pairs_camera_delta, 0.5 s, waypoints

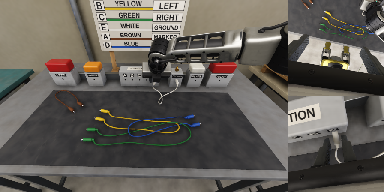R 49 -76 559, 0 29 96, 100 0 0, 24. L -106 -242 195, 0 73 68, 100 0 0, 110. Base. Head 0 43. Camera 386, 0 -73 -68

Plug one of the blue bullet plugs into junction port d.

R: position x=+10 y=+19 z=-54 rotation rx=-0.4 ry=+4.8 rz=+4.6 | L: position x=+0 y=+0 z=+0 | base forward=+0 left=+0 turn_left=+0.0
